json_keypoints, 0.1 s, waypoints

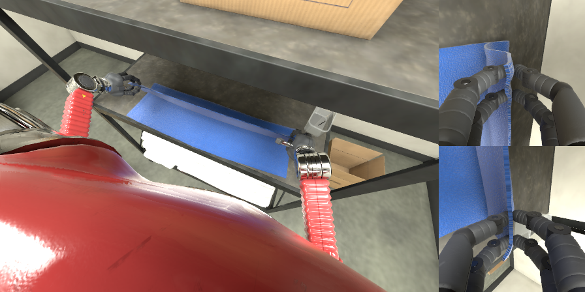R 474 -128 983, 77 4 -64, 64 -2 77, 0, tips 17 -5 146, 18 8 147, -18 6 148, -18 -5 147. L 456 657 985, 81 0 -59, 59 0 81, 0, tips 19 7 147, 18 -6 147, -18 -8 148, -18 7 147. Head 25 63. Camera 71 27 1515, 41 19 -89, 42 -91 0
{"right": {"points": [381.4, -132.8, 1059.3, 467.2, -127.5, 975.0, 480.0, -127.8, 990.4], "thumb": [17.4, -5.2, 146.4], "index": [18.4, 7.5, 147.4], "middle": [-18.4, 6.3, 147.5], "ring": [-18.4, -5.1, 147.0]}, "left": {"points": [359.4, 657.0, 1055.4, 462.3, 656.6, 992.9, 450.6, 656.7, 976.8], "thumb": [18.6, 6.8, 146.6], "index": [18.4, -6.2, 147.2], "middle": [-18.4, -7.6, 147.6], "ring": [-18.4, 7.2, 147.0]}, "head": [0.428, 1.100]}

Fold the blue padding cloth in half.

{"right": {"points": [361.2, -135.9, 1039.5, 442.4, -127.8, 951.0, 456.0, -128.3, 965.7], "thumb": [18.6, 26.2, 124.9], "index": [18.4, -37.8, 111.7], "middle": [-18.4, -38.8, 111.4], "ring": [-18.4, 38.9, 112.0]}, "left": {"points": [335.7, 657.5, 1032.4, 438.0, 657.1, 968.8, 426.1, 657.2, 952.8], "thumb": [18.6, -25.3, 124.5], "index": [18.4, 38.3, 111.0], "middle": [-18.4, 37.1, 112.8], "ring": [-18.4, -36.7, 112.8]}, "head": [0.441, 1.102]}
